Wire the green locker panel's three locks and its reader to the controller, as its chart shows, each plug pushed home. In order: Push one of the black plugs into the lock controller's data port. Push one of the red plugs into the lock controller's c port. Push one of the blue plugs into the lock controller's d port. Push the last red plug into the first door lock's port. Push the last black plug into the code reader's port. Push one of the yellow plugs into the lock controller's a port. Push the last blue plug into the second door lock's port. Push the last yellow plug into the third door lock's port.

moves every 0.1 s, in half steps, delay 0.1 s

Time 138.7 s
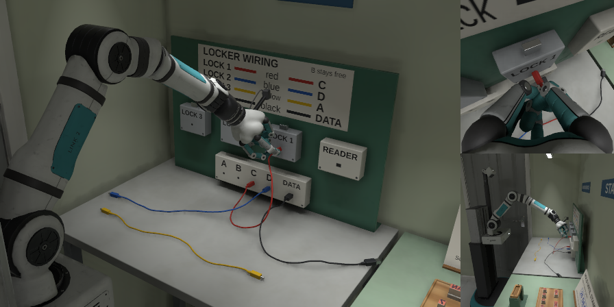C524 R530647586568568529481554418032t500520620i479506582m515521647r485521647l511513600e438560491

Rt500507489
R494490498
R486474497
R472458489t500507488
R460446476t500507487
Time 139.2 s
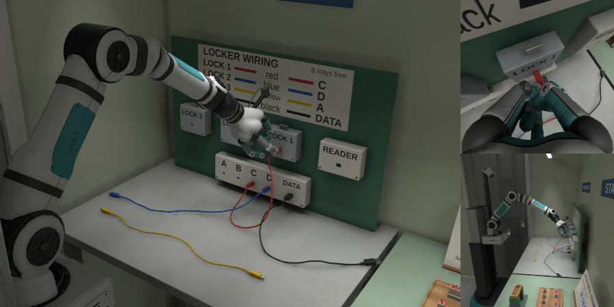C524 R528645586567568529481554418032t500520622i479506582m515521647r485521647l511513601e437559490

R452444458t500508486
R449446437t500508486
R472468423503506503500t500507489
R516502414507516509500
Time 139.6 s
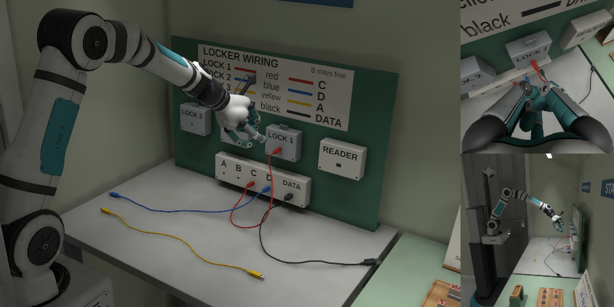C524 R517632576568567529481555419032t500520621i479506582m515521647r485521647l511513600e427548475

R555530418510524513500
R574540430513526511500t500507488
R579546434513526510500t500507487
R579546434513526510500t500508486
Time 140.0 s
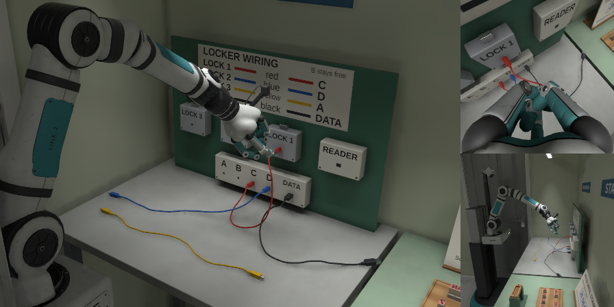C524 R529639559567571524463559428032t500519622i479506582m515521647r485521647l511513600e432549473

R575548433515526510500
R574550432516526508500t500507489
R575552433516526508500
R580554437516526508500
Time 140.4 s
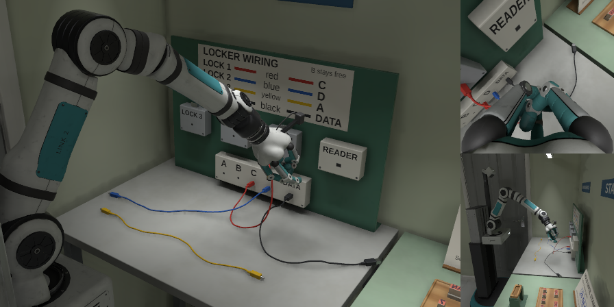C524 R546651544565573519445563445032t500520621i479506582m515521647r485521647l511513601e442553474

R583552440517526507500t500507488
R580548439518526505500t500507487
R578546436518526505500t500508486
R579548434518526505500
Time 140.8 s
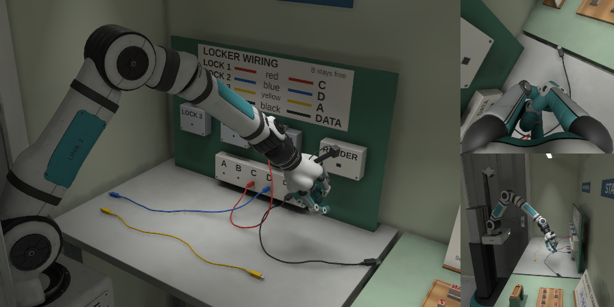C524 R562661533565575516434565463032t500519622i479506582m515521647r485521647l511513601e451558474

R572556442516522502500t500507489
R562562457513516501500
R544560476506510500500
R524548492503504499500t500507488
